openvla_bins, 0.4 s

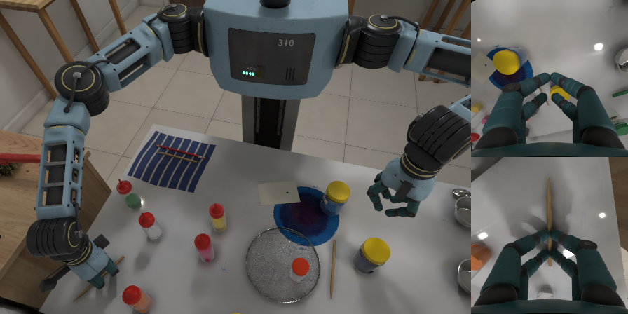R -315 273 708, 4 59 81, -73 -53 43, 0, tips 19 -8 130, 19 8 131, -19 8 131, -19 -7 132. L 323 96 624, 4 59 80, 81 45 -37, 0, tips 19 8 131, 19 -7 130, -19 -11 131, -19 11 131. Base. Camera 735, -4 -59 -80

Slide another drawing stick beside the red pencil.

126 109 142 128 132 134 1 128 128 128 128 128 128 128 128 128 128 128 128 128 128 128 128 128 128 1 128 128 128 128 128 128 128 128 128 128 128 128 128 128 128
